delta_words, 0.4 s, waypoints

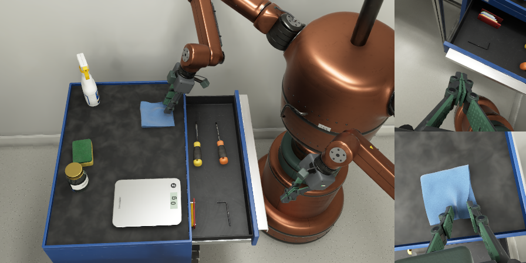R -82 1235 1016, -37 93 -4, -15 -2 99, 33. L 314 1206 616, -42 90 -10, -23 0 97, 0. Camera 1369, 2 81 59, 100 -2 0

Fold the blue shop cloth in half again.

R right 1 up 23 tipaway 0 L right 0 open 1
